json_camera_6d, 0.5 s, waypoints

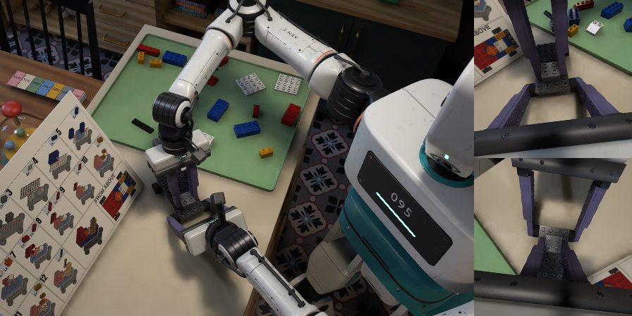R -118 90 1235, 4 71 70, -86 38 -33, 31. L -107 128 1248, -42 -17 89, 86 -38 34, 89. Base. Camera 1110, 5 -58 -81
{"right": {"position": [-0.118, 0.090, 1.235], "rotation": [0.501, 0.594, -0.629, -0.865, 0.376, -0.333], "gripper": 0.031}, "left": {"position": [-0.107, 0.128, 1.248], "rotation": [-0.285, -0.908, -0.308, 0.859, -0.384, 0.338], "gripper": 0.089}, "base": [0.000, 0.000, 0.000]}

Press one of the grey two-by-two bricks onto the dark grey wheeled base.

{"right": {"position": [-0.118, 0.091, 1.235], "rotation": [0.513, 0.592, -0.622, -0.857, 0.387, -0.339], "gripper": 0.021}, "left": {"position": [-0.107, 0.128, 1.247], "rotation": [-0.288, -0.906, -0.309, 0.856, -0.388, 0.341], "gripper": 0.080}, "base": [-0.001, 0.000, 0.000]}
